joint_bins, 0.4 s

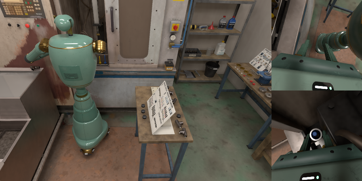R joints 57 -15 -44 35 71 -72 -23, 552 136 1018, 14 54 -83, 96 -26 0, 38. L joints 21 55 -42 140 -137 87 130, 267 128 1079, 3 -55 -83, -100 -4 -1, 51. Torso joints 495. Base. Camera -1433 -505 1991, 79 -5 -61, -3 -100 3

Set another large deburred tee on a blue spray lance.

127 130 128 134 128 124 132 0 129 128 128 129 128 129 129 118 128 128 128 128
